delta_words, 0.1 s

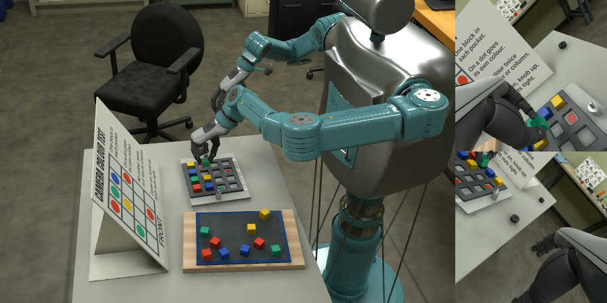R 35 946 1514, 10 99 3, -95 11 -30, 96, tips 15 -12 123, 21 106 124, 4 106 125. L -51 948 1229, 0 100 0, 97 0 23, 7, tips 15 -31 124, 15 -61 125, 7 -45 63. Base. Camera 1024, 1 60 80, 100 -2 0

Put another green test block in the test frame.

R down 1t500500500 L left 2 down 13 away 8 cw 1 close 7t502486496i502514496m500500500 B500500500
